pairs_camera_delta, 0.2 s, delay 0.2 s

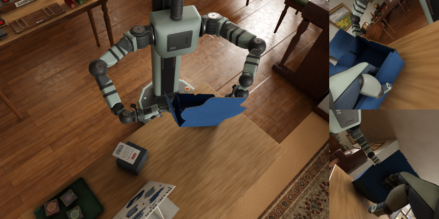R 0 12 1344, 76 20 61, 61 -53 -59, 59, tips 13 4 105, 17 75 105, 3 75 105, -11 75 102. L 275 4 1441, -6 54 84, 100 1 7, 4, tips 13 -32 103, 16 -49 103, 4 -49 102, -10 -46 100. Base. Camera 2017, 1 -54 -84

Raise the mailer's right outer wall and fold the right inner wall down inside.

R: position x=-35 y=+10 z=+1 rotation rx=+0.0 ry=+0.9 rz=-0.5 grip=+1 thumb thumb_x=+0 thumb_y=+0 thumb_z=+0 index index_x=+0 index_y=+0 index_z=+0 middle middle_x=+0 middle_y=+2 middle_z=+1 ring ring_x=+0 ring_y=+0 ring_z=+0 | L: position x=-3 y=+2 z=+2 rotation rx=+1.8 ry=+6.2 rz=-4.0 grip=-4 thumb thumb_x=-1 thumb_y=-32 thumb_z=-19 index index_x=+1 index_y=+19 index_z=-10 middle middle_x=+0 middle_y=+6 middle_z=-3 ring ring_x=+0 ring_y=-1 ring_z=+0 | base forward=+0 left=+0 turn_left=+0.0
